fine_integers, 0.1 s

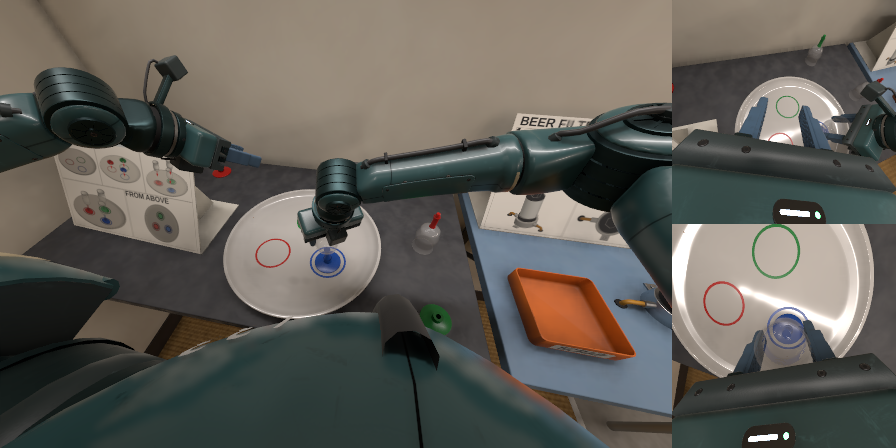R 398 110 105, 28 19 -94, 58 -82 0, 53. L 432 273 264, 69 -32 -64, -42 -91 -1, 44. Base. Camera 105 18 501, 64 15 -76, 23 -97 0
39773,11021,10526,-28563,-9076,-4997,5268,43222,27302,26375,26313,-5898,12268,4448,0,0,0

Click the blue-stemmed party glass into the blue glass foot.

39780,11022,10511,-28563,-9075,-4988,8768,43227,27299,26374,26312,-5898,12268,4448,-8,1,0
